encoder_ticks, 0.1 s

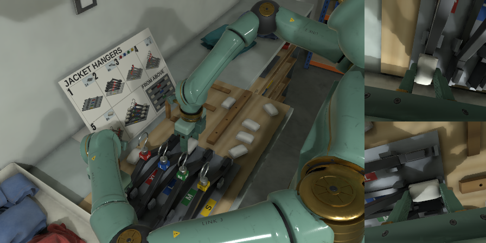R joints 113 1 -125 86 127 -67 93, 479 7 74, 1 0 -100, 0 -100 0, 57. L joints 87 47 -88 86 113 -99 -20, 546 291 70, 0 0 -100, -100 0 0, 33. Torso joints 289. Base. Camera 132 580 807, 40 -60 -69, -84 -54 -1
3339,2061,621,3026,3496,1286,3108,57,3039,2580,1046,3022,3328,922,1816,33,289,0,0,2048

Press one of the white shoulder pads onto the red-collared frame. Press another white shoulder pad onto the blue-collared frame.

3331,2057,617,3019,3497,1285,3105,47,3032,2577,1046,3016,3322,931,1811,0,288,0,0,2048
